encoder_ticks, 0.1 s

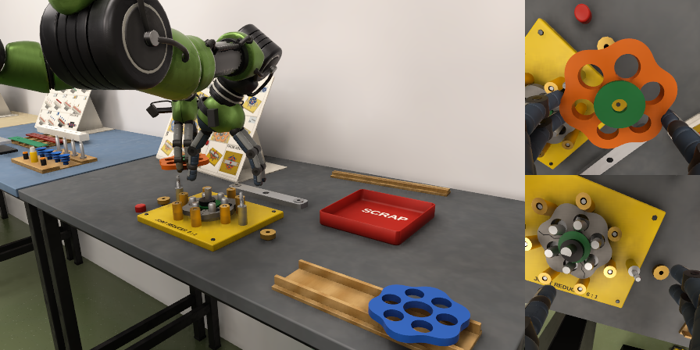R joints -17 2 91 40 -97 85, 427 -44 962, 0 -1 -100, 42 -91 0, 123, tips 0 -71 146, 12 69 146, -12 69 147. L joints -19 -1 92 -35 -72 -116, 491 142 955, -1 -1 -100, 77 64 -1, 100, tips 0 59 146, 12 -58 147, -12 -56 147. Torso joints 843. Base. Camera -124 -647 1202, 71 65 -29, 67 -74 -4
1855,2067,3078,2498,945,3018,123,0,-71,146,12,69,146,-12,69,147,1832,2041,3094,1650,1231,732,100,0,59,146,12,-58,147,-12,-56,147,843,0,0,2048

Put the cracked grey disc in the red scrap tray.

1772,2094,3023,2505,1021,3061,123,0,-70,145,12,70,146,-12,70,146,1917,2049,3082,1671,1285,661,85,0,42,147,12,-43,148,-12,-43,148,843,0,0,2048
